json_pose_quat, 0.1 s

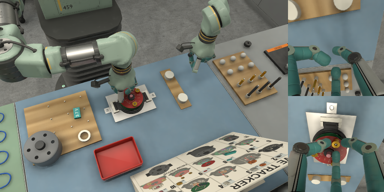R 473 41 67, 1 0 -100, -90 44 -1, 24, tips 0 -20 146, 17 10 146, -17 10 146. L 458 358 80, 0 0 -100, -94 -34 -1, 9, tips 0 0 147, 16 -10 108, -16 -10 109. Base. Camera 845 -93 721, -44 27 -86, 40 91 8
{"right": {"position": [0.473, 0.041, 0.067], "rotation": [0.003, -0.530, 0.848, -0.001], "gripper": 0.024, "thumb": [0.000, -0.020, 0.146], "index": [0.017, 0.010, 0.146], "middle": [-0.017, 0.010, 0.146]}, "left": {"position": [0.458, 0.358, 0.080], "rotation": [0.003, -0.820, 0.572, 0.000], "gripper": 0.009, "thumb": [0.000, 0.000, 0.147], "index": [0.016, -0.010, 0.108], "middle": [-0.016, -0.010, 0.109]}, "base": [0.000, 0.000, 0.000]}

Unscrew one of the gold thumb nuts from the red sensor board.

{"right": {"position": [0.473, 0.042, 0.059], "rotation": [0.003, -0.530, 0.848, -0.002], "gripper": 0.025, "thumb": [0.000, -0.021, 0.147], "index": [0.018, 0.011, 0.147], "middle": [-0.017, 0.010, 0.147]}, "left": {"position": [0.459, 0.358, 0.080], "gripper": 0.010, "thumb": [0.000, -0.001, 0.147], "index": [0.016, -0.010, 0.109]}}
